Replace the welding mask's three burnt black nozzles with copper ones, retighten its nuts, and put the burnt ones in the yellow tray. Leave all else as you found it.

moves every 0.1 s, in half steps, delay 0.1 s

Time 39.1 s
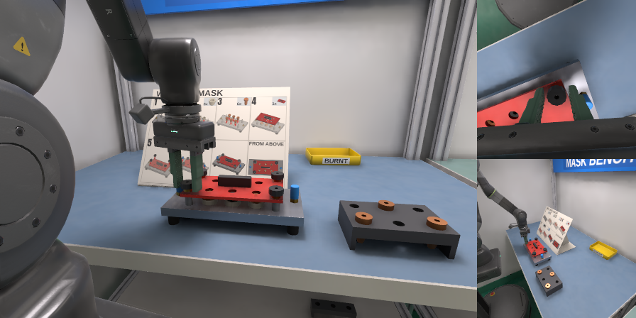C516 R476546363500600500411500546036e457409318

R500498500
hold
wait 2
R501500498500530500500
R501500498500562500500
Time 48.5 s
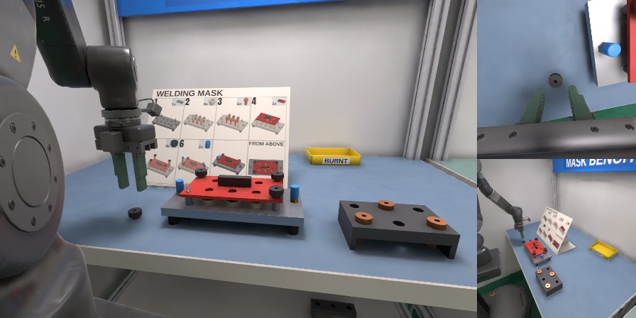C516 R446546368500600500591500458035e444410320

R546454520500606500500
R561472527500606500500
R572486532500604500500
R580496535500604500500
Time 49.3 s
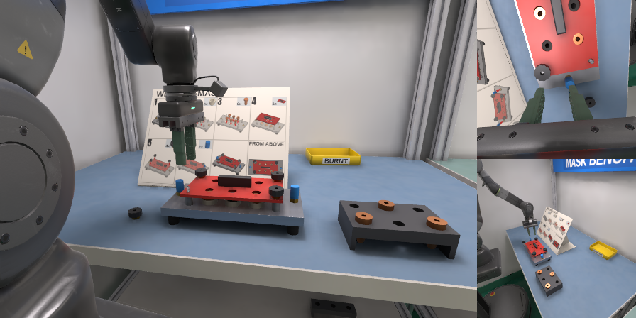C516 R474538381499600500464500407035e456410321

R527512513501534498500
R509508504
R503502499501504498500
hold
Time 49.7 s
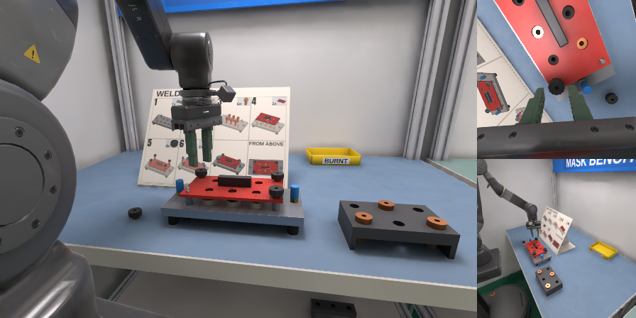C516 R479540384500600500443500418035e459412326

hold
R499514497
R499530497
R500534500
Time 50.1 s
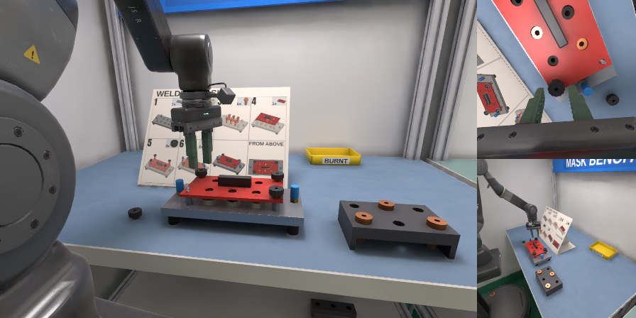C516 R479541384500600500443500418035e459412326

R500528500
R499516497
hold
hold
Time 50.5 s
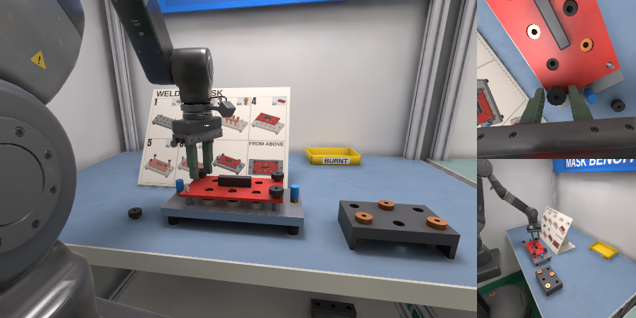C516 R479547384500600500443500418035e459415331

R500498500500500500465
hold
hold
hold
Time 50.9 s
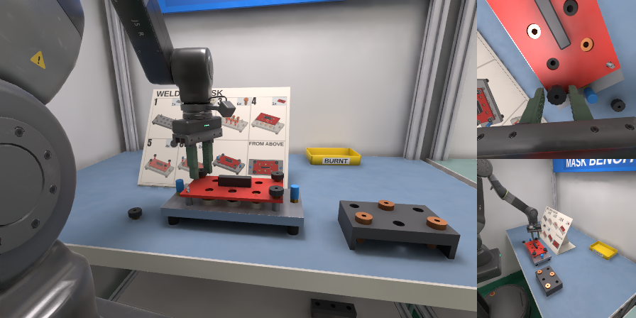C516 R479547384500600500443500418035e459415331

hold
hold
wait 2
R501500498500470500500
R501500498500438500500
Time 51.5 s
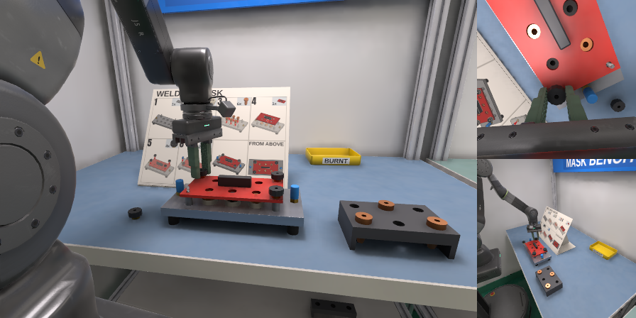C516 R479547384500600500443500418026e459415331

R501498498500412500500
R501498498500394500500
R501498498500384500500
R501498498500384500500
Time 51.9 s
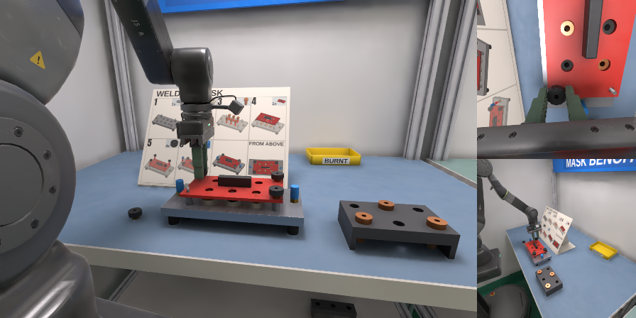C516 R479547384500600500489500401026e459415331

R501498498500384500500
R501498498500384500500
R501498498500382500500
R501498498500382500500
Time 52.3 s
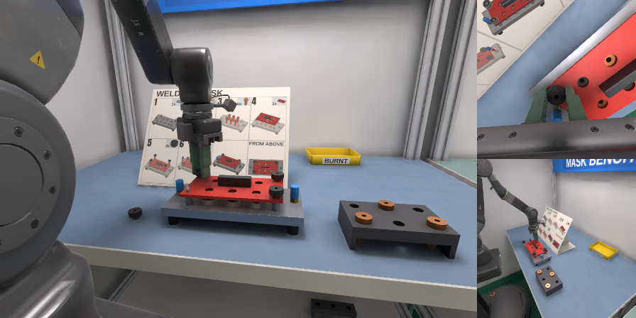C516 R479547384500600500575500434026e459415331

R501498498500384500500
R501498498500384500500
R501498498500382500500
R501498498500382500500
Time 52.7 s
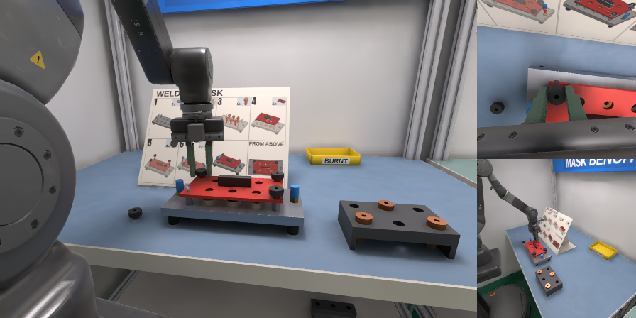C516 R479547384500600500600500503026e459415331

R501498498500384500500
R501498498500384500500
R499498497500384500500
R499498497500384500500
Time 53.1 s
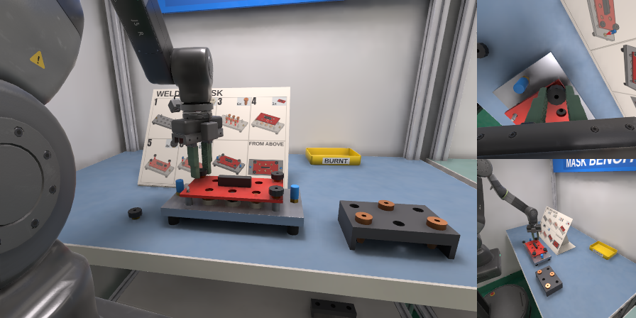C516 R479547384500600500562500578026e459415331

R499498497500382500500
R499498497500382500500
R501498498500384500500
R501498498500386500500
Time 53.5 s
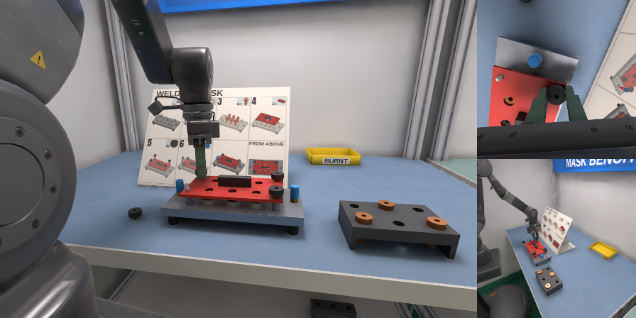C516 R479547384500600500471500596026e459414331

R499498497500402500500
R499498497500424500510
R499498497500458500500
R499498497500484500500
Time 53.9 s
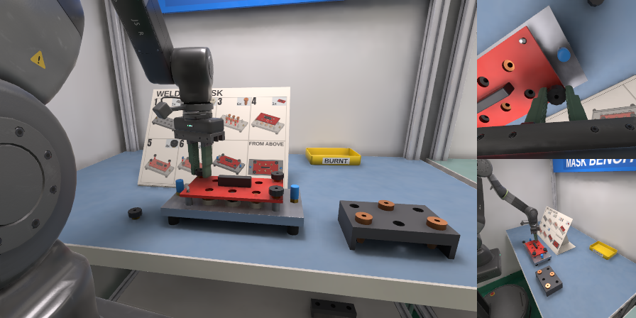C516 R479547384500600500415500553026e459414331

hold
hold
R501500498
hold
hold
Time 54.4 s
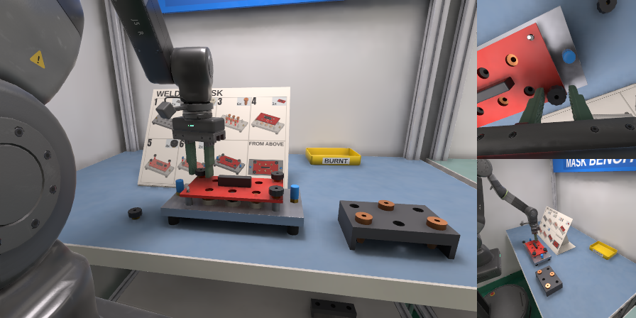C516 R479547384500600500412500547036e459414331

hold
R498498499500530500500
R498498499500564500500
R499498497500592500500
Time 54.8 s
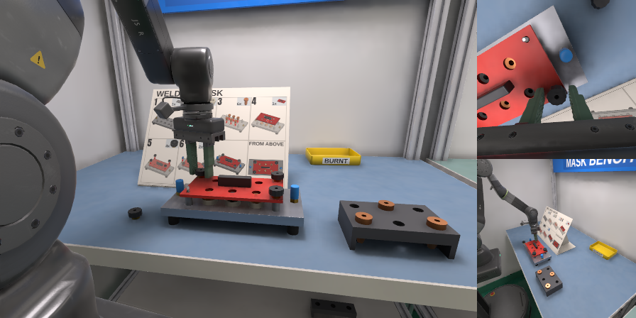C516 R479547384500600500416500554036e459415331

R501500498500610500500
R501500498500620500500
R501498498500622500500
R499498497500620500500
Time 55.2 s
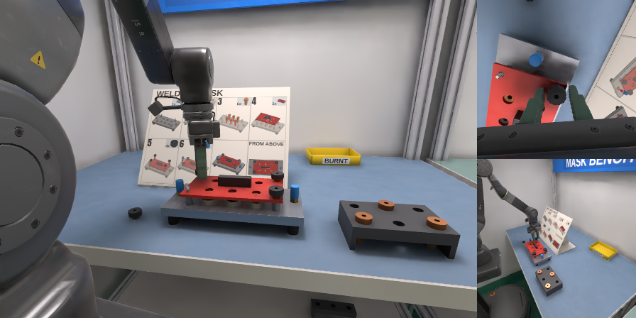C516 R479547384500600500488500599036e459415331

R499498497500620500500
R498500499500622500500
R500500500500622500500
R501500498500620500500
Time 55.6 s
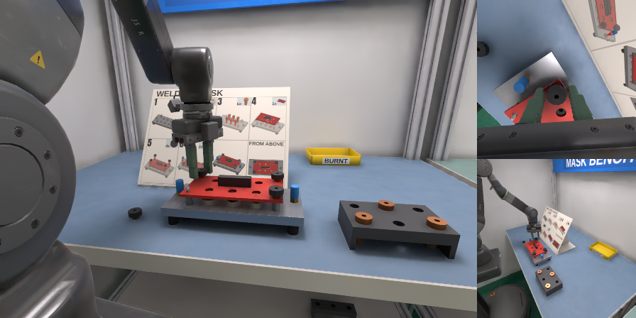C516 R479547384500600500570500572036e459414331

R499498497500620500500
R499498497500622500500
R498498499500622500500
R500498500500620500500
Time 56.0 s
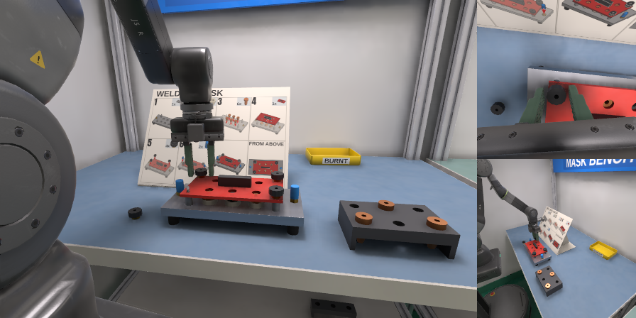C516 R479547384500600500600500491036e459414331

R501498498500620500500
R501500498500622500500
R499500497500622500500
R499500497500620500500
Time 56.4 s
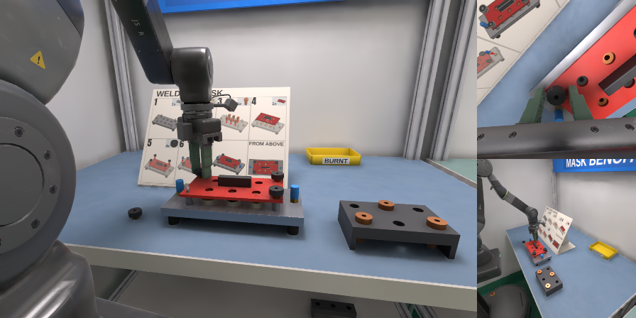C516 R479547384500600500555500417036e459415331

R499498497502620501500
R499498497502622501500
R499498497500622500500
R500500500500620500500
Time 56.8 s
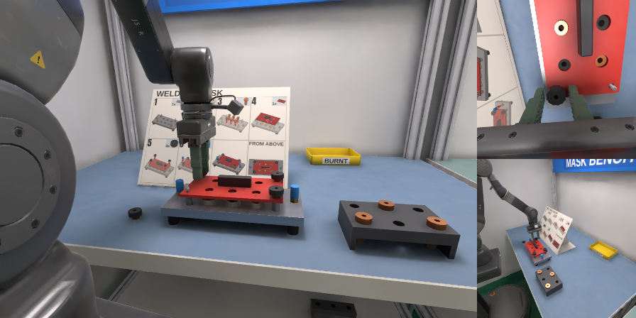C516 R479547383500600500470500405036e459414331

R500500500500618500500
R501498498500602500500
R499498497500578500464
R499498497500544500500
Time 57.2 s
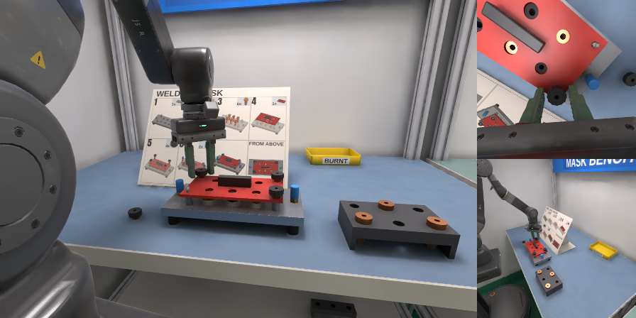C516 R479547384500600500411500455036e459415331

hold
hold
hold
hold
R501498498501470498500
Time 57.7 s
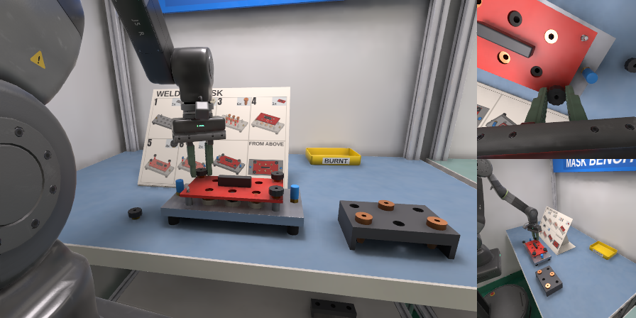C516 R479547384500600500406500466026e459415331

R501498498501438498500
R500498500500410500500
R500498500500390500500
R498498499501380498500
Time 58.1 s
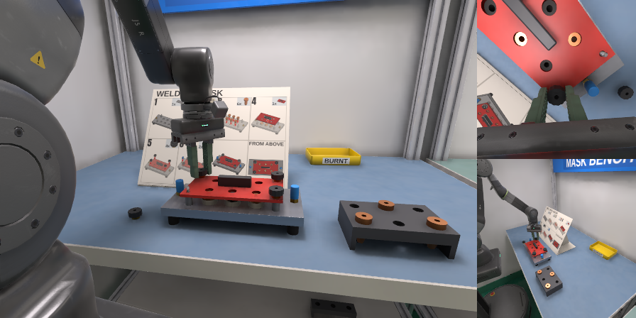C516 R479547384500600500434500425026e459415331

R499498497500378500500
R499498497500380500500
R499498497500380500500
R499498497502378501500
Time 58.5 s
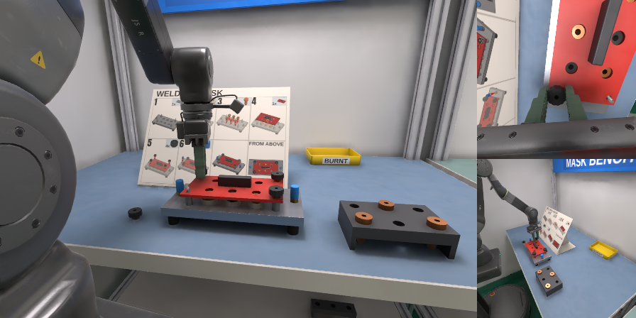C516 R479547384500600500516500401026e459415331

R499498497502378501500
R499498497500380500500
R499498497500380500500
R499498497500378500500
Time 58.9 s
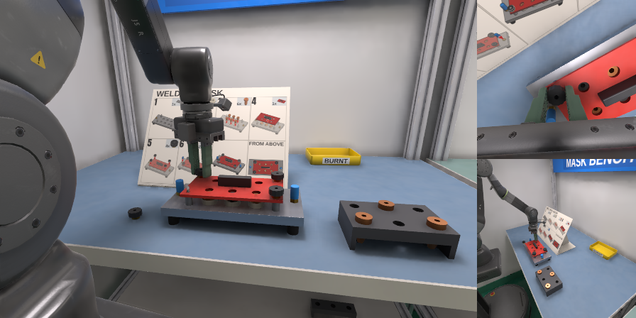C516 R479547384500600500587500451026e459414331

R499498497500378500500
R499498497500378500500
R499498497500378500500
R499498497500380500500
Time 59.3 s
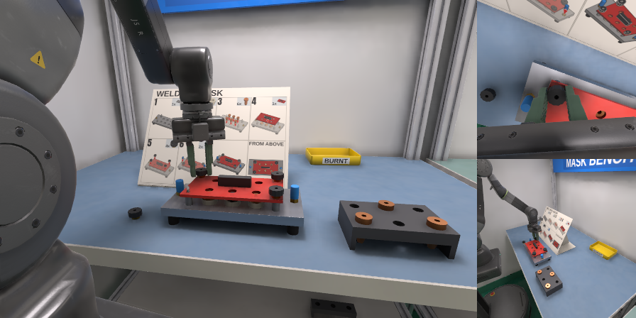C516 R479547384500600500593500538026e459414331

R499498497500380500500
R499498497500378500500
R501498498500378500500
R501498498500380500500
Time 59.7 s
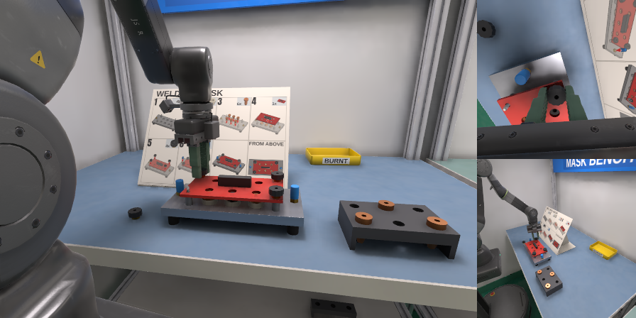C516 R479547384500600500529500596026e459414331

R501498498500380500500
R501498498500378500500
R501498498500382500500
R501498498500398500500
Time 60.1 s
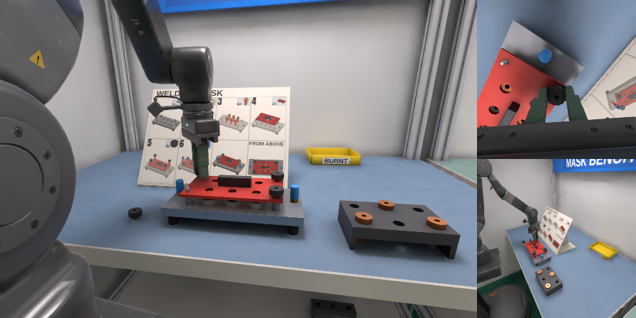C516 R479547384500600500444500583026e459414331

R501498498500420500510
R501498498500456500500
R501498498500484500500
hold
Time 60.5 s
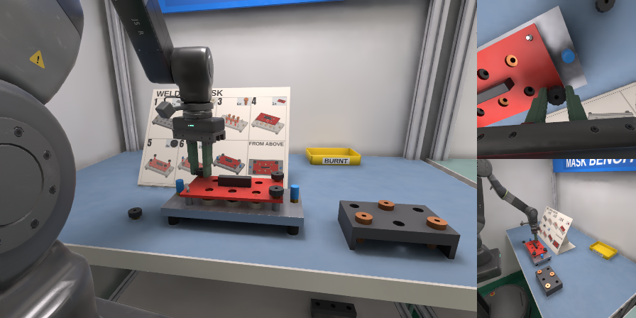C516 R479547384500600500412500548032e459414331

hold
hold
R499500497500530500500
R499500497500564500500
R498500499500592500500
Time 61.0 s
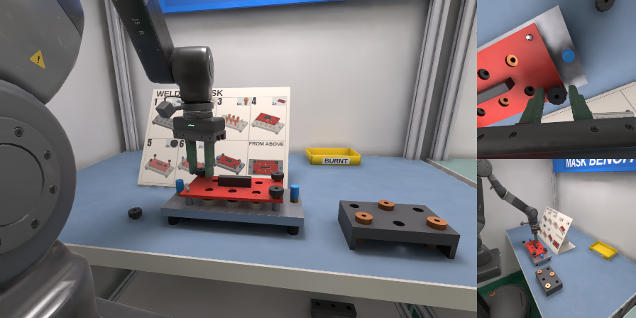C516 R479546384500600500413500549036e459414331

R498498499500610500500
R501498498500620500500
R501498498500622500500
R499500497500620500500
